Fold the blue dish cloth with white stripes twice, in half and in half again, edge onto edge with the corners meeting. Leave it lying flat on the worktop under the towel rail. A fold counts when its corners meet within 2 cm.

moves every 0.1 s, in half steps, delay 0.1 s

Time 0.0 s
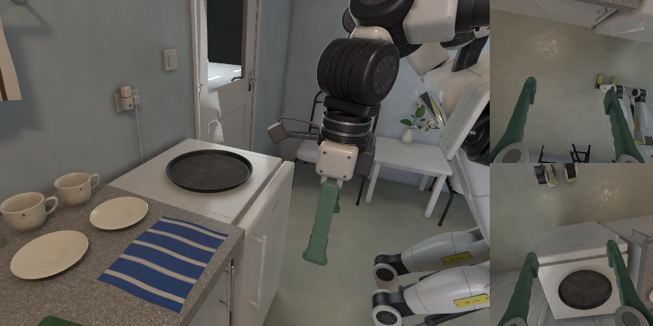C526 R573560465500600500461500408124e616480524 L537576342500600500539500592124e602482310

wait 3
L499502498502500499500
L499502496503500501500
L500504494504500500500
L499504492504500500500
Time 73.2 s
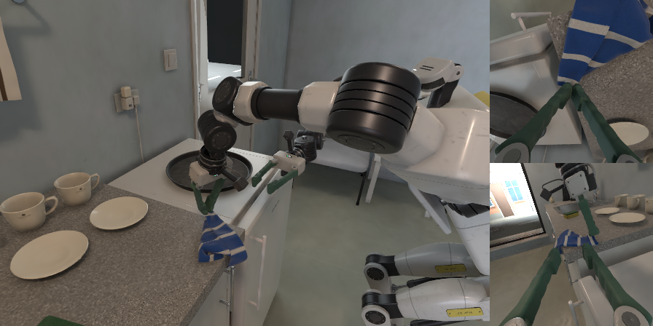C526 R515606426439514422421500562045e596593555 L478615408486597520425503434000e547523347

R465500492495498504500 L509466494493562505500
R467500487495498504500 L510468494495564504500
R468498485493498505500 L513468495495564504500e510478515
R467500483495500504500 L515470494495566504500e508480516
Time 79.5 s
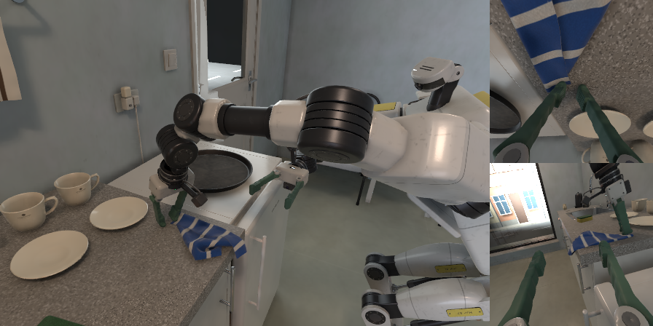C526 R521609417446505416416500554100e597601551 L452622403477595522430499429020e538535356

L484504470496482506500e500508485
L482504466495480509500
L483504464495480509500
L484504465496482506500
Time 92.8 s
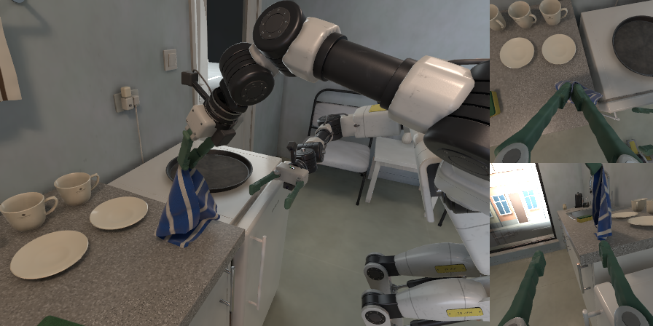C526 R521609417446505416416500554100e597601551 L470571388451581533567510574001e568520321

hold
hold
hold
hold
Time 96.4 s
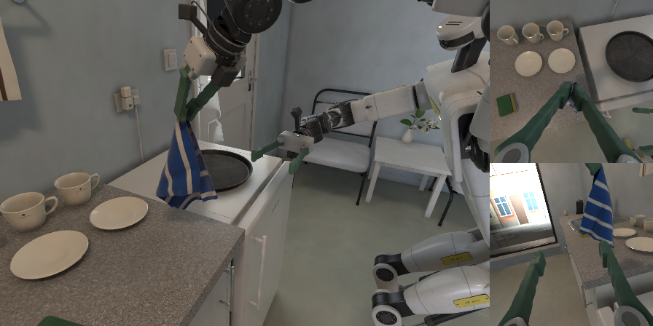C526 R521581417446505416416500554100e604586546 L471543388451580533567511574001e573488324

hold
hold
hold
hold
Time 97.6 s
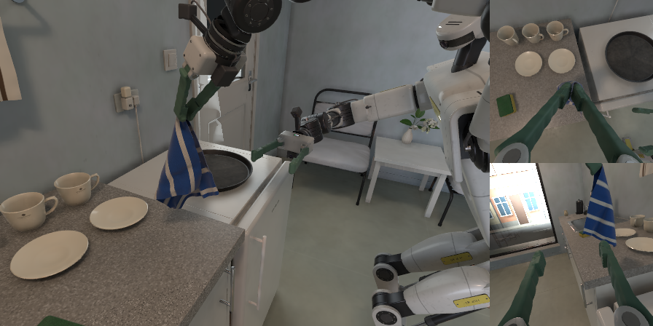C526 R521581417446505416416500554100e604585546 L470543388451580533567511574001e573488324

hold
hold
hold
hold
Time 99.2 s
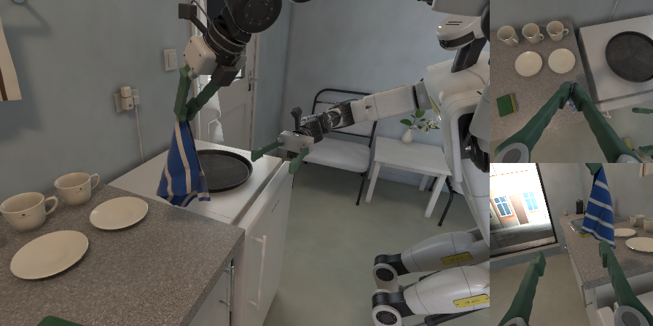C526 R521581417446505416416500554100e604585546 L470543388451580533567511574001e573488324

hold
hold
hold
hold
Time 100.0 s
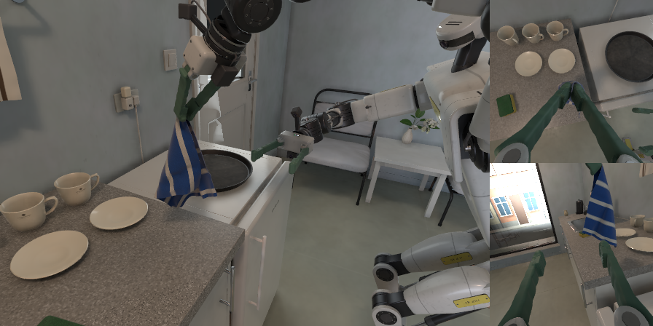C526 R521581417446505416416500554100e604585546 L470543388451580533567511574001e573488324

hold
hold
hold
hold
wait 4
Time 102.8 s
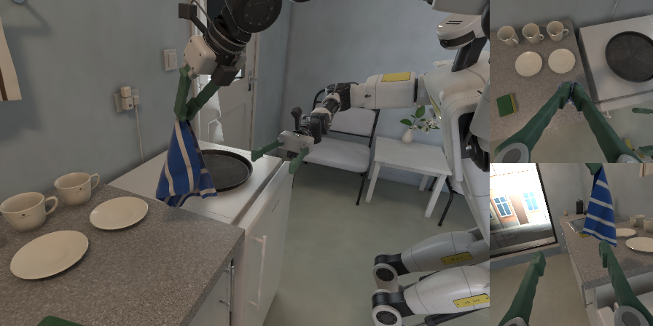C526 R521581417446505416416500554100e598563548 L470543389451580533567511574001e573487324

Re485442489
Re485442484
Re489444483
R502500499499500498465e491452482
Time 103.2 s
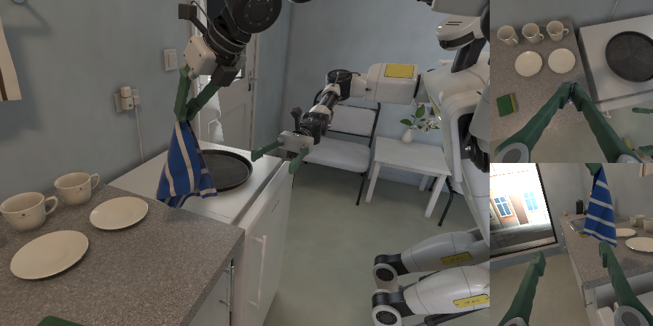C526 R521581417446505416416500554100e595551546 L470543388451580533567511574001e573488324

R501500502489502487500e497484493 L502500499500498500500
R501500502476506473500 L503500501499496498500
R502500506462510457500 L506496504500492500500
R503500507450510444500 L509496505500486500500
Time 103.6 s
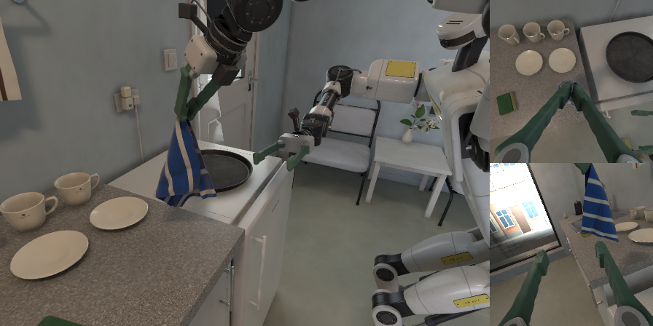C526 R521581417443501418421527555074e596554546 L471543389450581531564511576001e574487324

R501500508445510442500e516574513 L511494506500482500500
R501500508443510443500e515570505 L513494506500480500500
R501502508441508444500 L514492507500476500500
R498502507439506444500 L516492507499474498500
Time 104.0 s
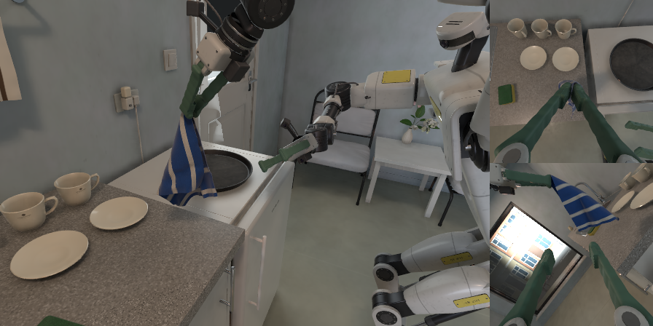C526 R521582419436494423449578536065e599570548 L474541390445580523552511585001e575484326

R497504508440504446500 L517490510499472498500
R495504504439502449500e524576484 L519490510498470501500
R492504501437502450500 L519490510498470501500
R488504498435500450500 L519490510500470500500
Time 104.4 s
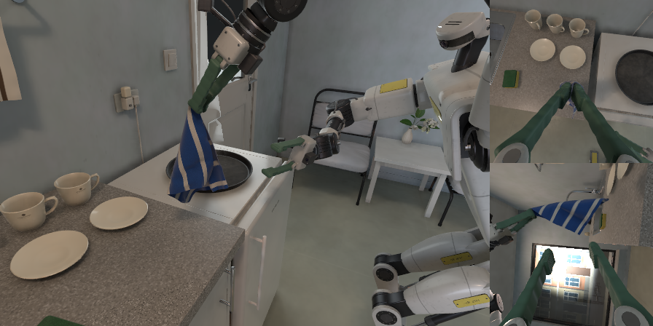C526 R520582420430486430486599494065e605588544 L478539392442581510531511594001e576479333

R486506497434498453500e527570459 L518490508500470500500
R484506493435498455500 L519492510499470498500
R482506492436496457500 L519492510499472498500
R481506490434494457500 L518494508500474500500
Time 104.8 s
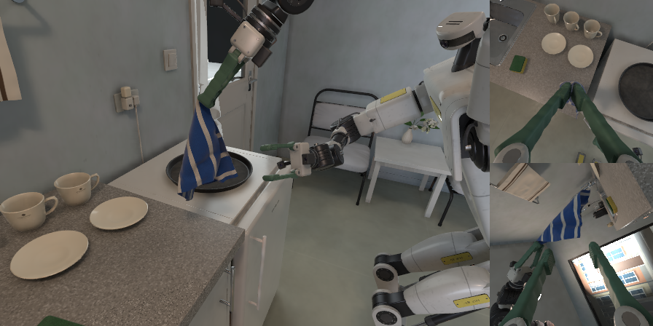C526 R516584418426478437521582446065e611603534 L482537394441581497509511599001e576473342

R481506490433492460500 L516494507500476500500e495488536
R483506490431490461500 L515494505499478498500e484500530
R483506490431488463500 L511494506499480498500e476508520
R484504491435488466500e522528442 L509496505500484500500e476512516
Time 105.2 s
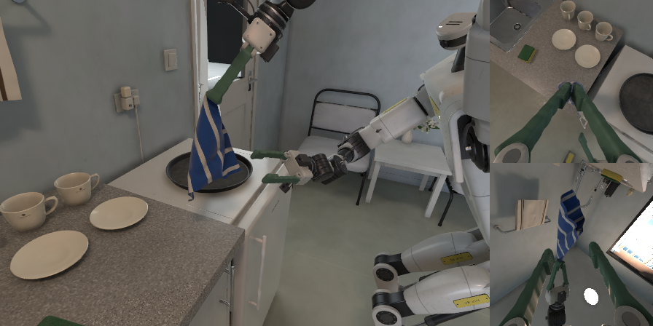C526 R512585416422470445545534417065e618614520 L485536396443581487493511599001e573472349

R490502496446490472500e515518457 L505498502500490500500e485510510
R495502498462492481500 L504498500500494500500e490506506
R499500498479496491500
R499500498
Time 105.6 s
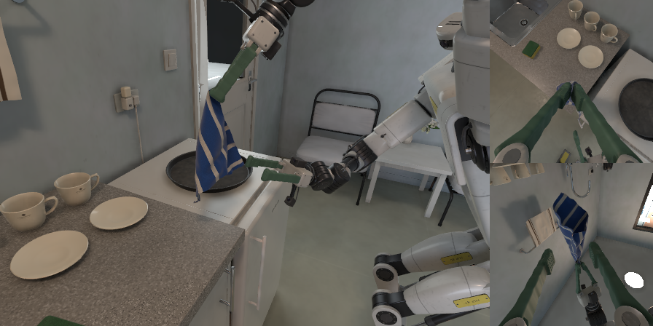C526 R511585416420466450553500415065e621618513 L486535396443581484487510599001e571473350

hold
hold
hold
hold
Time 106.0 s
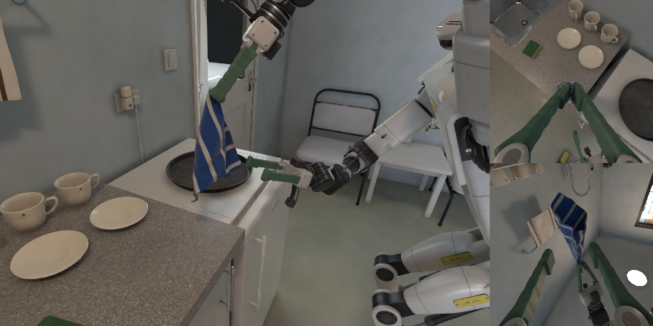C526 R511585415420465450553500415065e621618512 L486535396443581484487511599001e571473350

hold
hold
hold
hold
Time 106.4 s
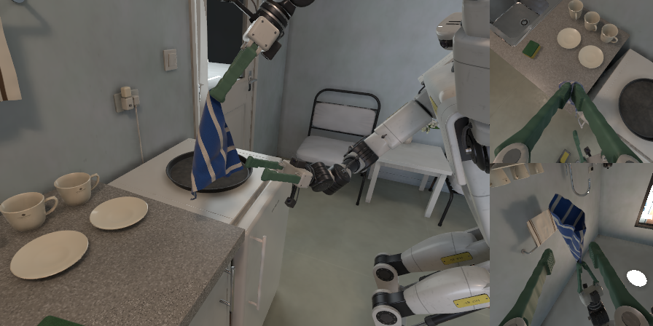C526 R511585415420465450553500415065e621618512 L486535396443581484487510599001e571473350

hold
hold
hold
hold
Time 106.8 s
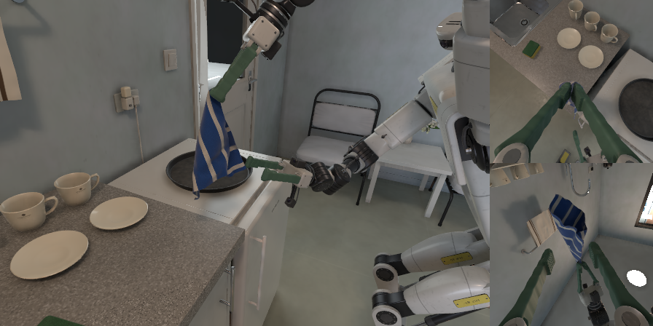C526 R511585415420465450553500415065e621618512 L486535396443581484487510599001e571473350

hold
hold
hold
hold
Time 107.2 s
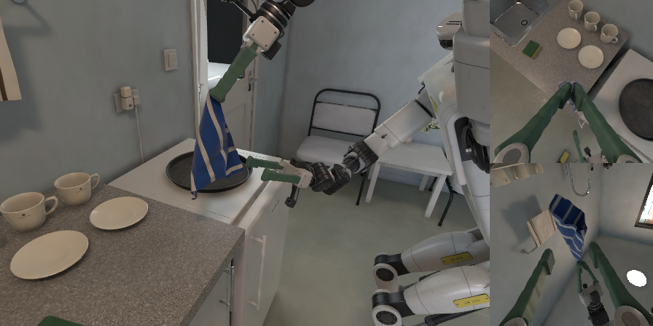C526 R511585415420465450553500415065e621618512 L486535396443581484487510599001e571473350

hold
hold
hold
hold
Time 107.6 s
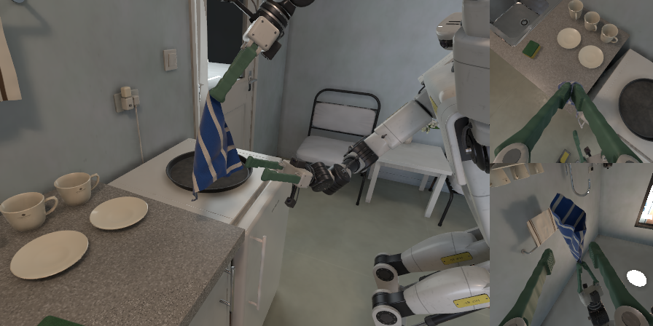C526 R511585415420465450553500415065e621618512 L486535396443581484487510599001e571473350

hold
hold
hold
hold
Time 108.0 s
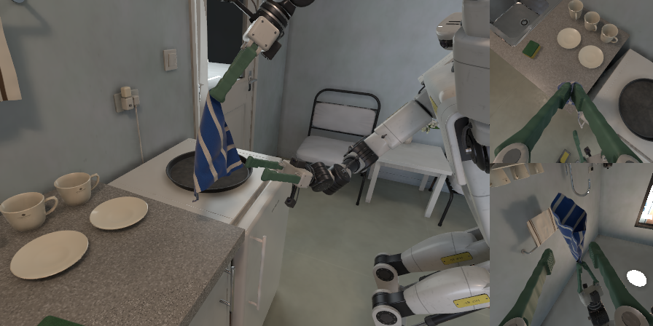C526 R511585415420465450553500415065e621618512 L486535396443581484487510599001e571473350

hold
hold
hold
hold
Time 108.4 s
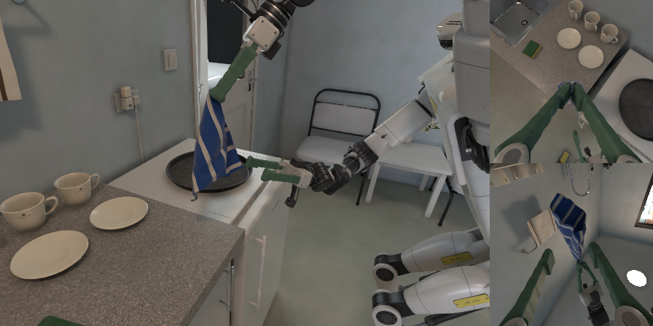C526 R511585415420465450553500415065e621618512 L486535396443581484487510599001e571473350

hold
hold
hold
hold
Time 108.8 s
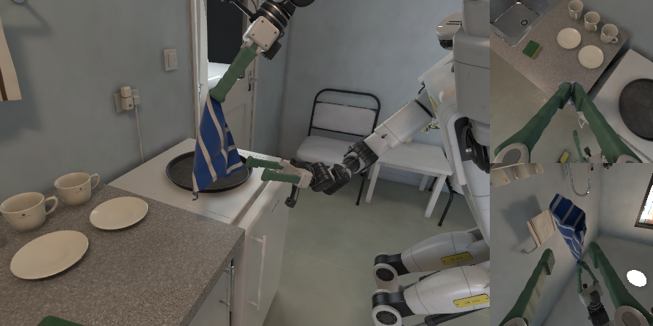C526 R511585415420465450553500415065e621618512 L486535396443581484487510599001e571473350

hold
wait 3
Re490492508
Re481480516
Re475474518
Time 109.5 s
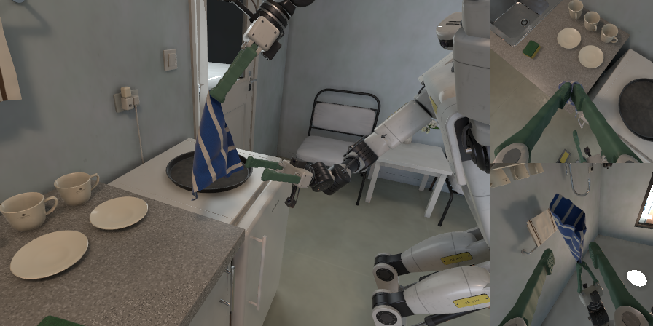C526 R511585415420465450553500415065e619616514 L486535396443581484487510599001e571473350

Re474474517
Re474474517
R498496494e478476504
R492494484e485484489 L500500500
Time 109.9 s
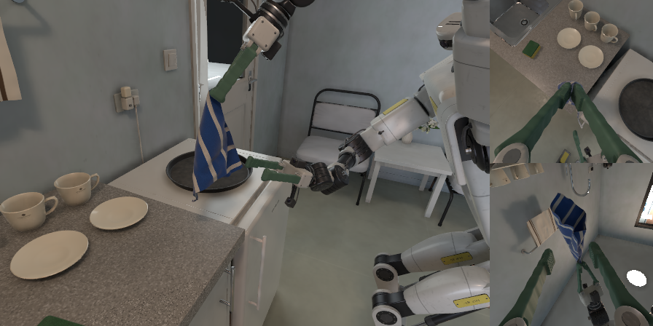C526 R511585415420466450553500415065e614610517 L486535396443581484487511599001e571473350

R487490473e490488474
R483488468
R485486467
R488492475
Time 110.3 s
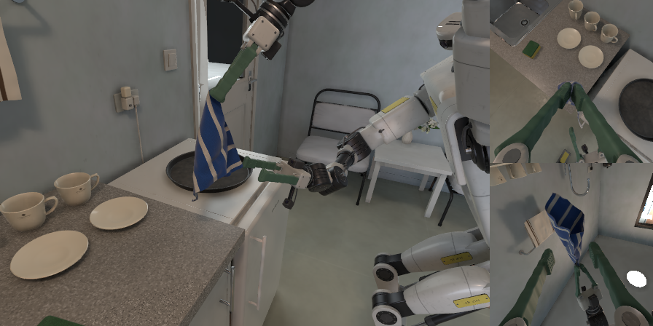C526 R508583409421465450553500415065e611607510 L486535396443581484487511599001e571473350

R492496486
hold
R500500500
hold
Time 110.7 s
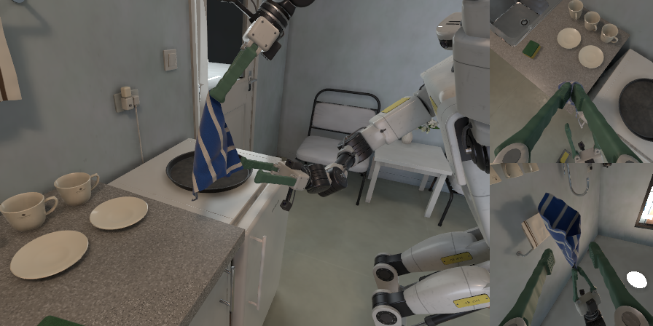C526 R506582407420465450553500415065e611607507 L486535396443581484487511599001e571473350

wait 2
Re491490506
R500500500e482478509
Re480472508
Re480472508
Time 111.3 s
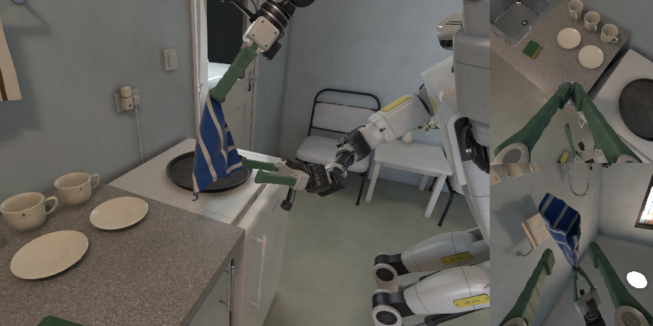C526 R506582407420465450553500415065e608603509 L486535396443581484487510599001e571473350

Re479470506
R497498497500500500480e481472501
R486492491e487478490
R477488485
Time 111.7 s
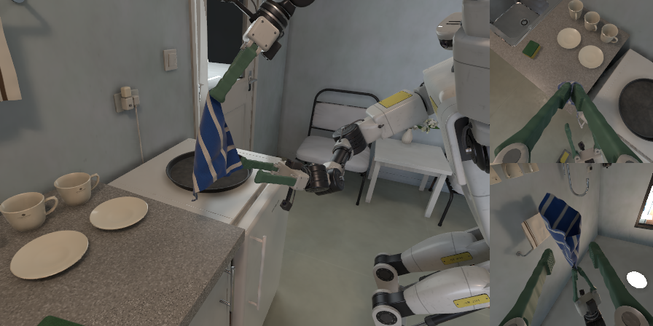C526 R506582406420465450553500415065e604597509 L486535396443581484487511599001e571473350

R470484479
R468484478
R474486482
R483492490
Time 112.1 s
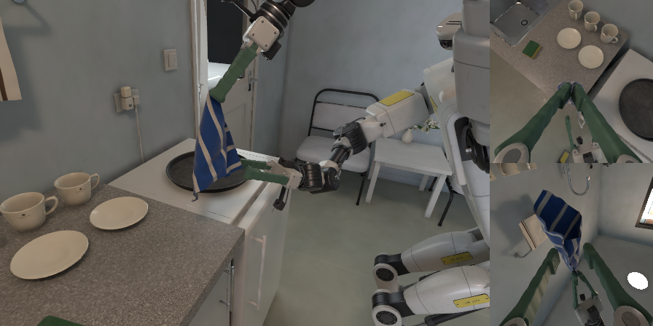C526 R499578402421465450553500415045e603594501 L486535396443581484487511599001e571473350

hold
hold
R500498500
R500498500
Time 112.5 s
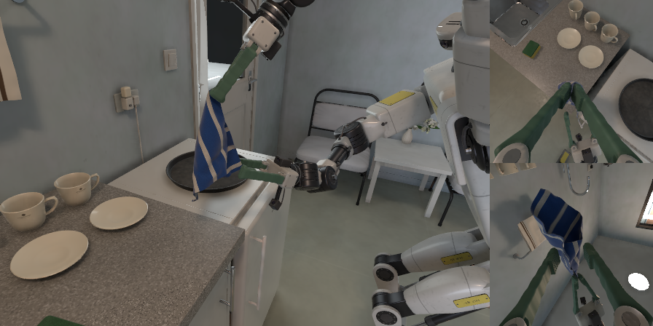C526 R498578401420465450553500415045e602594500 L486535396443581484487511599001e571473350

hold
R500500500500500500485
R498500501
R496498500
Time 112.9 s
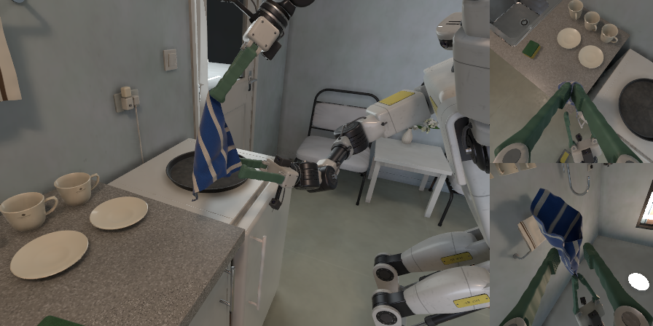C526 R497577401420465450553500415044e602594500 L486535396443581484487510599001e571473350

hold
hold
R500500500500500500470
hold
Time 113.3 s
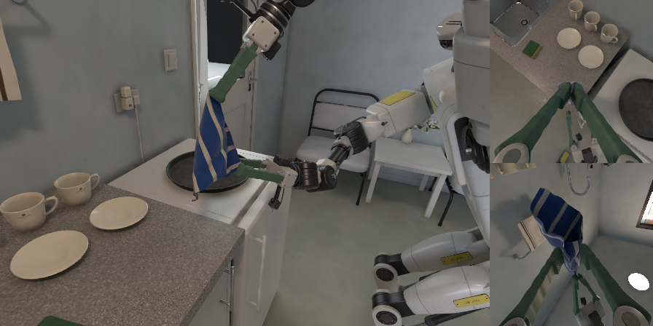C526 R497577401420465450553500415016e602593500 L486535396443581484487510599001e571473350

hold
hold
hold
hold
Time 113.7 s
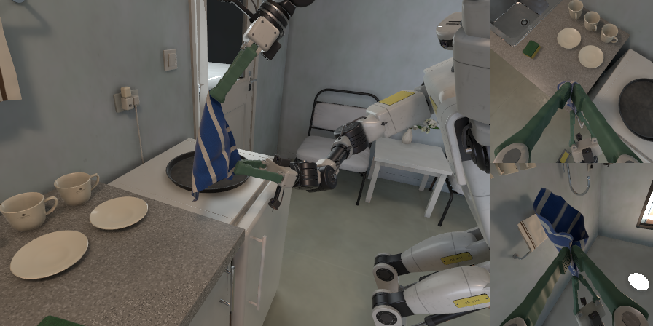C526 R497577401421465450553500415002e602593500 L486535396443581484487510599001e571473350

hold
hold
hold
hold
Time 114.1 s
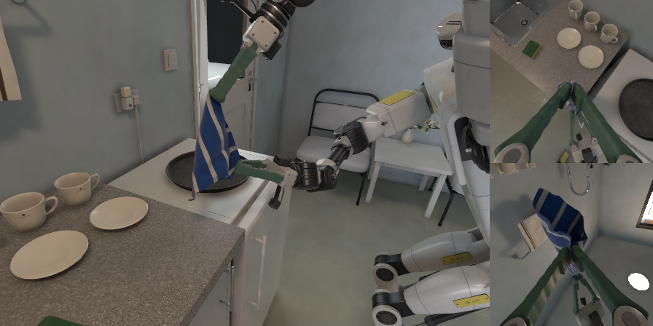C526 R497577401421465450553500415002e602593500 L486535396443581484487510599001e571473350

hold
hold
hold
hold
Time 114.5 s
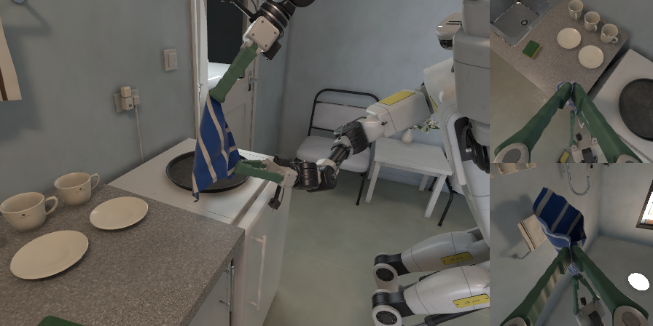C526 R497577401421465450553500415002e602593500 L486535396443581484487510599001e571473350

hold
hold
hold
hold
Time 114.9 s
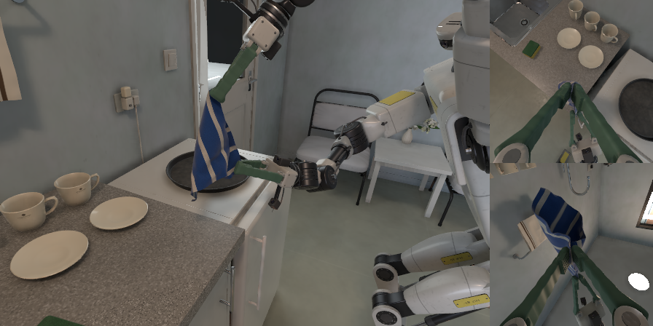C526 R497577401421465450553500415002e602593500 L486535396443581484487510599001e571473350

hold
hold
hold
hold
hold
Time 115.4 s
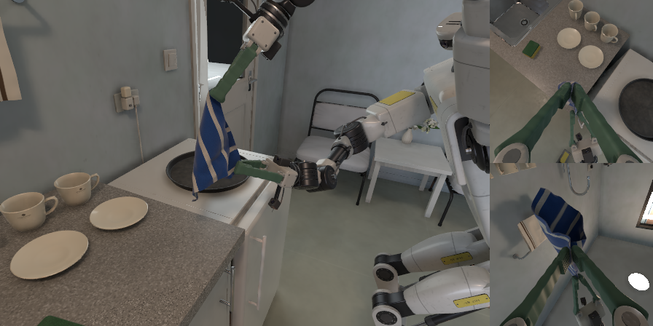C526 R497577401421465450553500415002e602593500 L486535396443581484487510599001e571473350

hold
hold
hold
hold
hold
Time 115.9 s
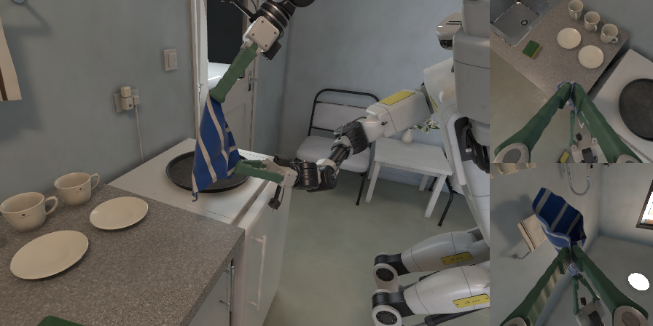C526 R497577401420465450553500415002e602593500 L486535396443581484487510599001e571473350

hold
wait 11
R500500500502502499500 L499500496498504501500
R500500500506502500500 L497500493496512501500e512496487
R500498500512504502500 L494502485493522503500e522496470
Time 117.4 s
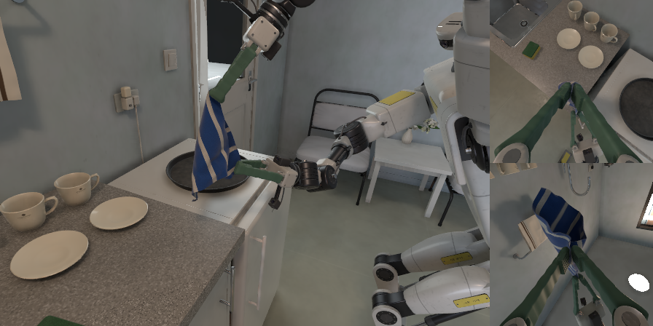C526 R497577401420467450552503415002e602593501 L486535395442580486493513599001e572473349

R501496502516506502500 L493504477491532506500e521508449
R501496502520508503500 L489506468488540507500
R500498500525508503500 L487510462487548510500
R499496503529510503500e491486521 L485516461485556510500
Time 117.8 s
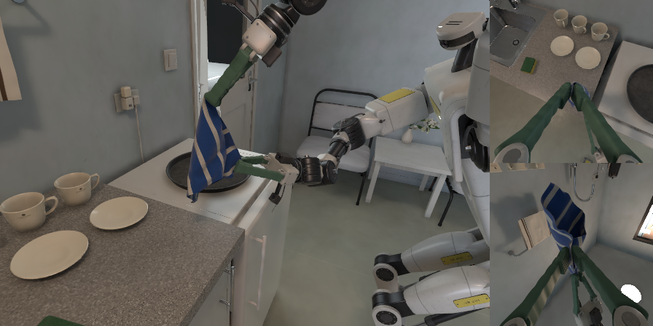C526 R497576402418472450547516413002e600589505 L484537389435576496520521596001e576478334

R501494502532510505500 L486518458484562513500
R501494504535508506500 L487522456482564516500e538572390
R500494504535508506500e487474522 L488526458483564517500e552562404
R501494504534508504500e493486516 L489526461486564519500e553564417
